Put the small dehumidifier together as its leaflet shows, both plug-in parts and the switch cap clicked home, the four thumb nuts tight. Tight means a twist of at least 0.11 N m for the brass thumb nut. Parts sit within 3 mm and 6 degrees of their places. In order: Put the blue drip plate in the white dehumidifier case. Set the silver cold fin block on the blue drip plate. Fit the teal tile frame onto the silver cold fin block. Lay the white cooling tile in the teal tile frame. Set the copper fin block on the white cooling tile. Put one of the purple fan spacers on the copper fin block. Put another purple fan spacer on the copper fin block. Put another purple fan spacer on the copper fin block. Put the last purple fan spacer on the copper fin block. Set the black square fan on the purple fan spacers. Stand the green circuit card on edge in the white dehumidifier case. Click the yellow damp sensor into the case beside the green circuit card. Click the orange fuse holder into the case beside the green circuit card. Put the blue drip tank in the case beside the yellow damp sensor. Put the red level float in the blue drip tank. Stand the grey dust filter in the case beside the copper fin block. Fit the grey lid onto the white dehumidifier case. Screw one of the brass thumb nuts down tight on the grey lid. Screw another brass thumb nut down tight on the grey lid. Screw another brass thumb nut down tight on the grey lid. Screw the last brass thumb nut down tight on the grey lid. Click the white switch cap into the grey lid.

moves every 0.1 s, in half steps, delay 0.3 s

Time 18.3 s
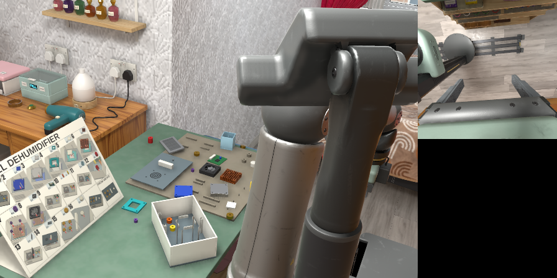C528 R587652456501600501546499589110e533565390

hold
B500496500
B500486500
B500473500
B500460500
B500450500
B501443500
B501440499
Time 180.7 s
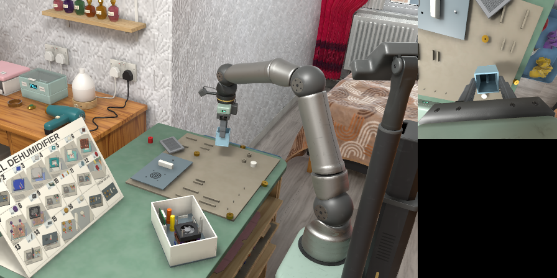C528 R518701632500600502512498599049e576621565

R499500496500498500500
R500500500
hold
R499500496
R492498474500496500500
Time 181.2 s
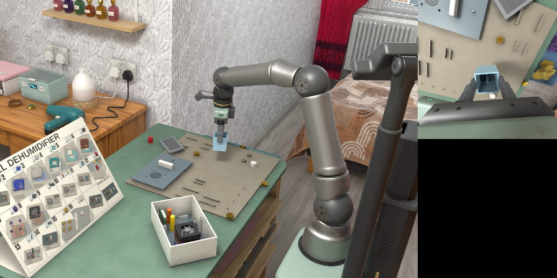C528 R516701624500600502509498600049e577619561

R484496447500492500500
R477494424500490500500
R474496407500488500500
R469496398500486500500
R469496398498486500500
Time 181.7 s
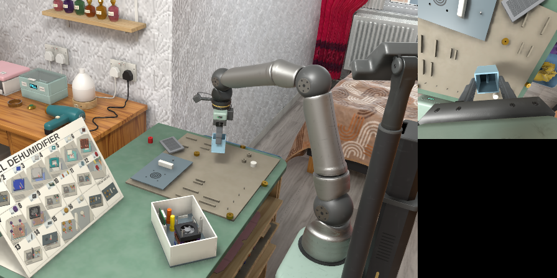C528 R514701618500600502505498600049e578618558

R467496398498486500500
R465494398500484500500
R465494396500484500500
R465494396498486500500
R467496396498486500500
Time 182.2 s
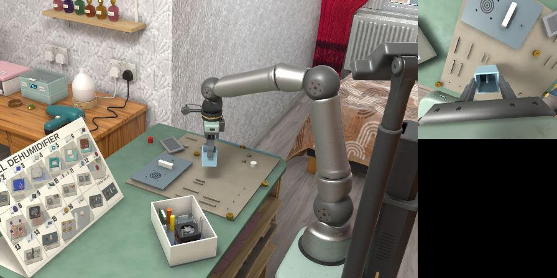C528 R505699590500600502493498600049e581615547

R469496398500486500500
R475496399500486500500
R479498398500486500500
R483500400500486500500
R484504407498486500500
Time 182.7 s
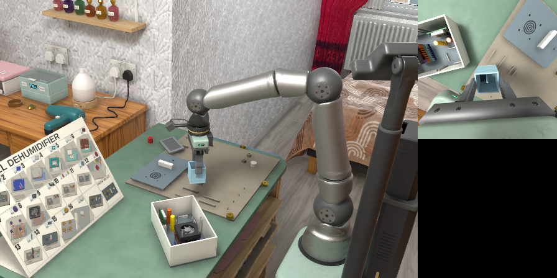C528 R495698561500600502478498598049e580614541

R488508429498490500500
R493510452500494500500
R496510475500496500500
R498510490
hold
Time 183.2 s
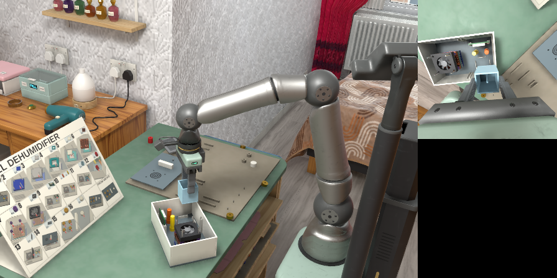C528 R490699536500600502466498594049e577615538

hold
hold
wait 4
R500506502
R501510504498498500500
R501514504
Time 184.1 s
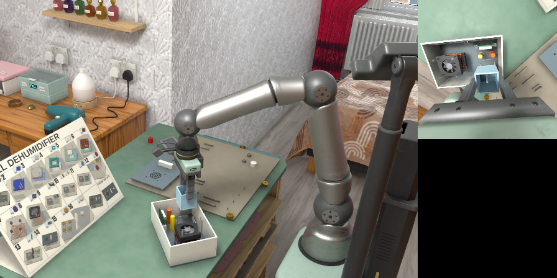C528 R490701532500600502465498594049e576615538

R500518502
R500530500
R502540500
R500544500
R500544500
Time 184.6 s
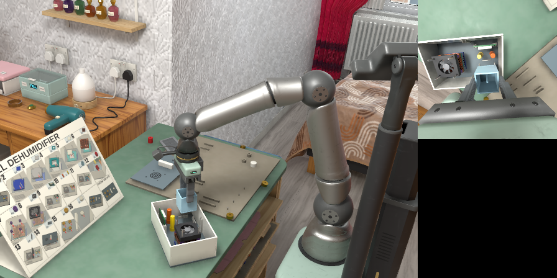C528 R490705533500600501464499593049e575615538

R502540500
R500530500
R500522500
R502516500
hold
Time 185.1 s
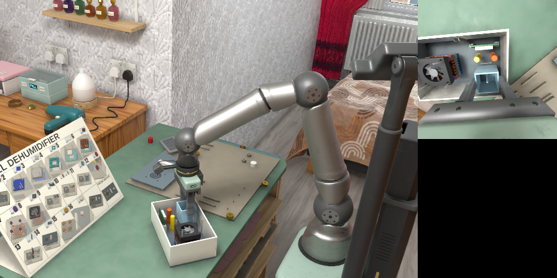C528 R490716533500600501464499593049e571617540

R504514503
hold
hold
hold
R504504501
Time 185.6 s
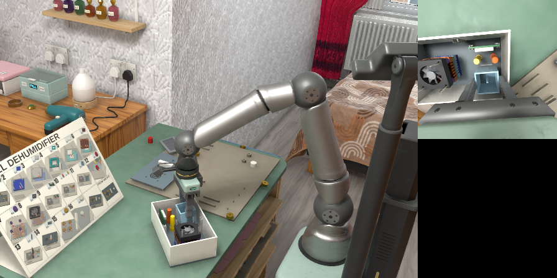C528 R490717533500600501464499593049e570617540

R502500500
R498498498500500500500
R494498497
R494498497
hold
R502502500499500504500
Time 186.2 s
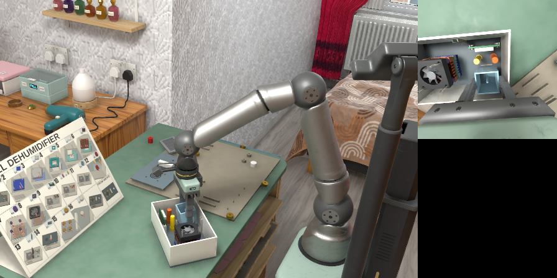C528 R489717533500600501464499593049e570617540

R504504501497500508500
R504506503495500509500
R502508502497500508500
R504506503497500506500
R504504501497500506500
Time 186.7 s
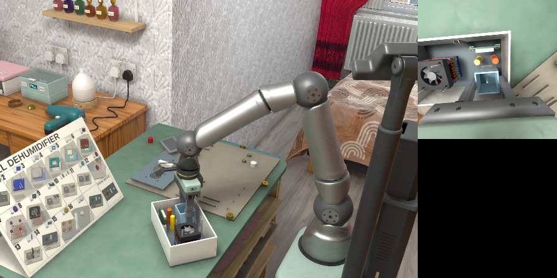C528 R489718533496600499464499593049e571617540

hold
R502502500
hold
hold
hold
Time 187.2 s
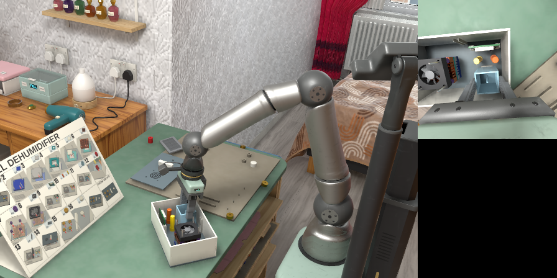C528 R490719533491600497464500593049e574616539

R502500500500500498514
R502500500500500498507
hold
hold
hold
hold
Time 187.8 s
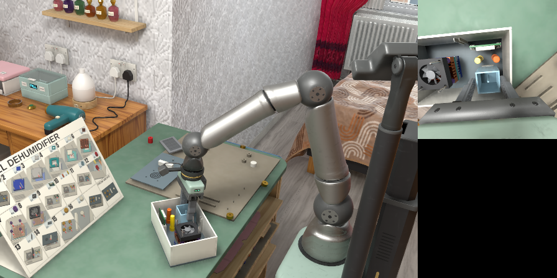C528 R490719533491600497464500593055e574616539

R500482500
R497460504500502500500
R496444516502508502500
R489440535504514503480
R478450563503520505500
R471472587503522505500
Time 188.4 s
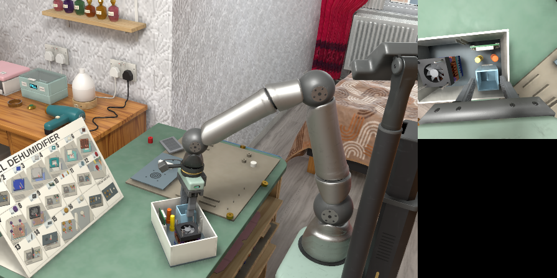C528 R490715533491600497465500594056e576615539

R467490598505524505500
R465500598505524505500
R463506598505524507500
R463508600505524507500
R465508600503524507500
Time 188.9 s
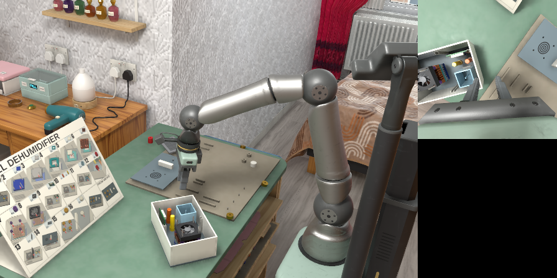C528 R484704552488599503483495598036e576615541

R467508600503522509500
R469506600505522509500
R469506596505524509500
R467508596503524509500
R465508598503524509500
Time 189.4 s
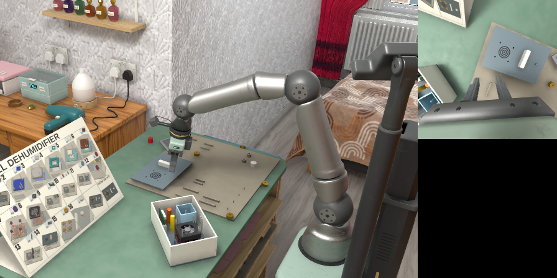C528 R475706580483598509506492599036e567620550

R465508598503524509500
R467510598503522509500
R467510598502522510500
R467508596502522510500
R469506598502522510500
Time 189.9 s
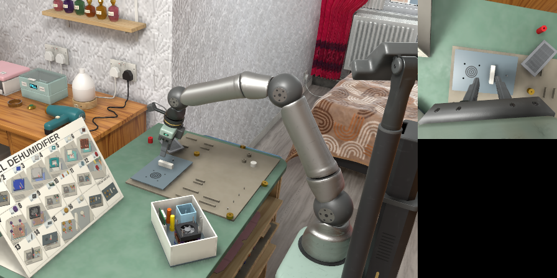C528 R466708607479596516529490595036e557627560

R469508600502524512500
R467508600500524512500
R467508598500522510500
R468512592502520510500
R471514583502518510500
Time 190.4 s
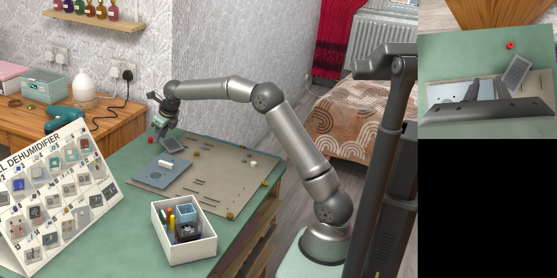C528 R457710635474594523550493586036e547639573

R479516561501514508500
R486516538501510506500
R491512521501506504500
R497510510
R499504504500500502500
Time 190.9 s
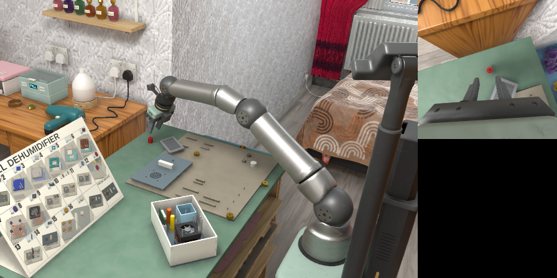C528 R450714659471591528565498576036e538659585

hold
hold
hold
hold
R496518501
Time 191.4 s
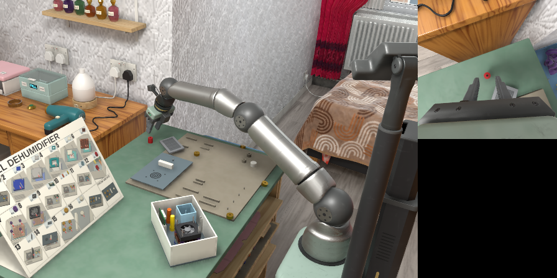C528 R449716662469591529567499574036e537662587

R491536505
R491544507
R493538505
R495532503
R498522502
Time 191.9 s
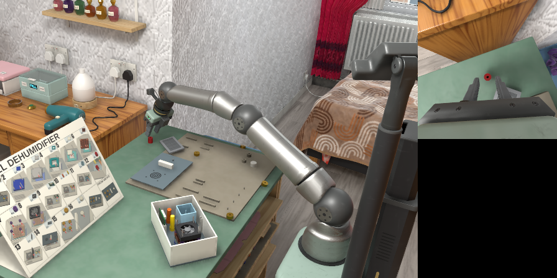C528 R448721662469591529567499574036e536664588

R498512502
R498510502
hold
hold
R500500500500502500474
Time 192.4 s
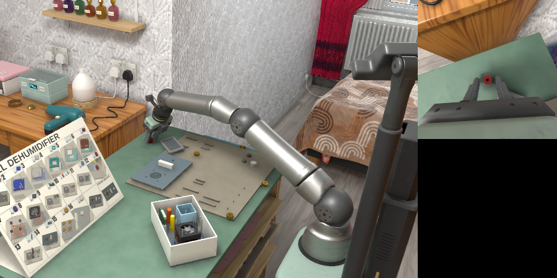C528 R447727663469591529567499574036e535668589

hold
hold
hold
hold
hold
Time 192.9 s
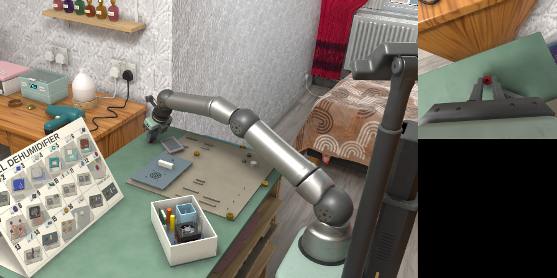C528 R447728663470591529568499573019e535669589

R500482500
R503466496
R515460484
R524466473
R526476476
R519490481
R510496489
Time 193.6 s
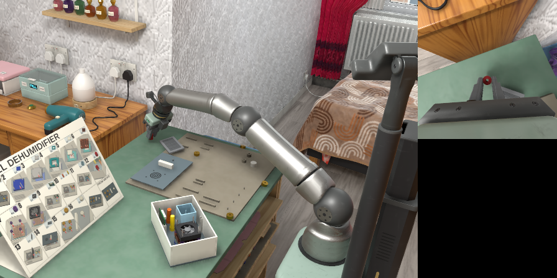C528 R448722662470591529568499573019e536664587

hold
hold
hold
R521498481e522466491
R542496460
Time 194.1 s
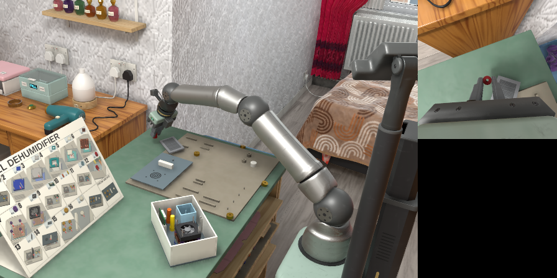C528 R452719657470591529568499573019e540655584

R560492440
R570502426
R579500421
R580502423
R578502423
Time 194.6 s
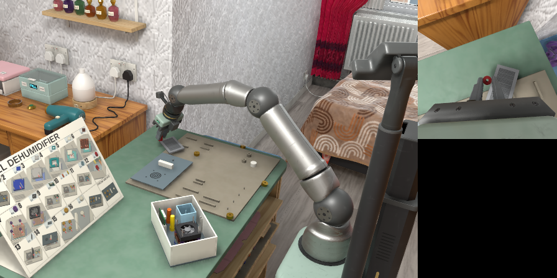C528 R460718649469590530568499573019e547643578

R575502420
R575500420
R576500423
R574502424
R569508430
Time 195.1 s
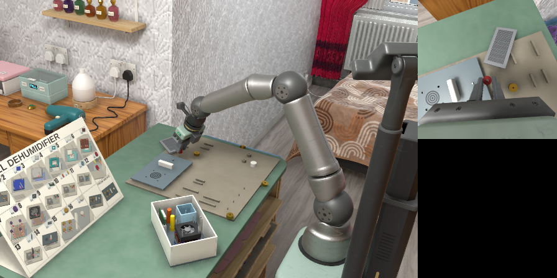C528 R481719627469590530568499573019e564624562

R555512446
R536516465
R519514483
R507510493
R502508498
